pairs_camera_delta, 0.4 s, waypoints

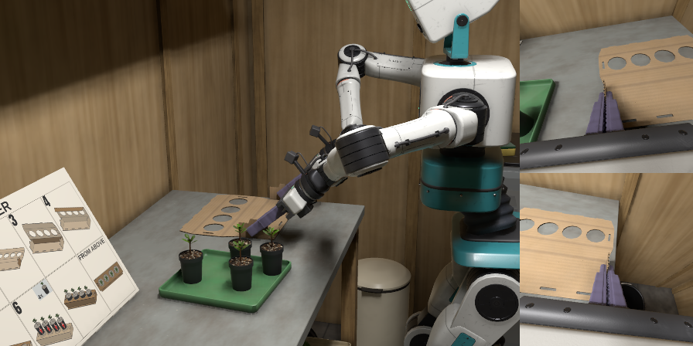R 65 56 1976, -71 57 41, 29 -30 91, 2. L -16 139 1725, -72 56 42, 29 -30 91, 2. Base. Camera 681, -3 -95 -30

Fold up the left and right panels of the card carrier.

R: position x=-5 y=-5 z=+1 rotation rx=-2.3 ry=+3.0 rz=-9.3 grip=-2 | L: position x=-4 y=-3 z=+1 rotation rx=-3.1 ry=+3.0 rz=-9.2 grip=-2 | base forward=-1 left=+0 turn_left=+0.0
